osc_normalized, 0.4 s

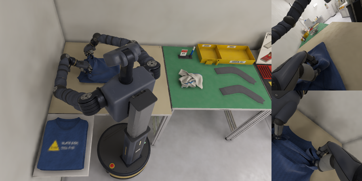R 679 -81 72, -9 -12 -99, 62 77 -15, 0, tips 16 41 123, 22 56 125, 4 55 125, -12 51 122, -28 52 110. L 525 26 69, -13 -21 -97, 49 83 -25, 2, tips 16 -42 123, 22 -59 126, 3 -59 125, -13 -54 122, -28 -54 109. Base. Camera -466 408 1338, 41 -39 -82, -60 -80 9

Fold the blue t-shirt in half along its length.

[0.032, 0.044, -0.096, -0.048, 0.041, 0.001, 1.00, 0.000, 0.000, 0.000, 0.000, 0.000, 0.000, 0.000, 0.000, 0.000, 0.000, 0.000, 0.000, 0.000, 0.000, 0.000, 0.022, 0.047, -0.094, -0.118, 0.068, -0.037, 1.00, 0.000, 0.000, 0.000, 0.000, 0.000, 0.000, 0.000, 0.000, 0.000, 0.000, 0.000, 0.000, 0.000, 0.000, 0.000, 0.000, 0.000, 0.000]
